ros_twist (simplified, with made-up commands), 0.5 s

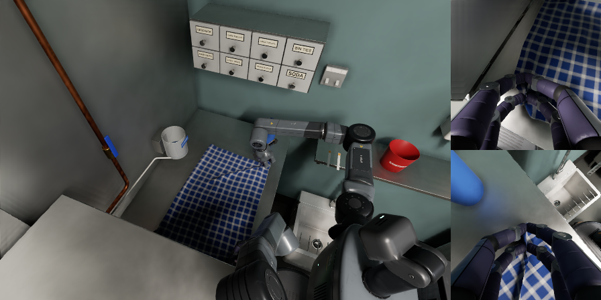R 415 -585 32, -21 -29 -93, -79 61 -1, 0, tips 22 -5 177, 22 8 178, -22 9 176, -22 -10 177. L 401 -31 39, 56 24 -79, 38 -92 -1, 0, tips 22 5 177, 22 -7 178, -22 -9 176, -22 10 177. Camera 364 235 1078, 22 -60 -77, -93 -36 1

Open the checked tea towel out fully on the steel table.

right_twist: {linear: {x: -0.012, y: -0.013, z: -0.009}, angular: {x: 0.01, y: 0.01, z: 0.00}}
right_gripper: {position: 0.000}
right_thumb: {thumb_x: 0.000, thumb_y: 0.000, thumb_z: 0.000}
right_index: {index_x: 0.000, index_y: 0.000, index_z: 0.000}
right_middle: {middle_x: 0.000, middle_y: 0.000, middle_z: 0.000}
right_ring: {ring_x: 0.000, ring_y: -0.002, ring_z: 0.000}
left_twist: {linear: {x: 0.000, y: 0.000, z: 0.000}, angular: {x: 0.00, y: 0.00, z: 0.00}}
left_gripper: {position: 0.000}
left_thumb: {thumb_x: 0.000, thumb_y: 0.000, thumb_z: 0.000}
left_index: {index_x: 0.000, index_y: 0.000, index_z: 0.000}
left_middle: {middle_x: 0.000, middle_y: 0.000, middle_z: 0.000}
left_ring: {ring_x: 0.000, ring_y: 0.000, ring_z: 0.000}
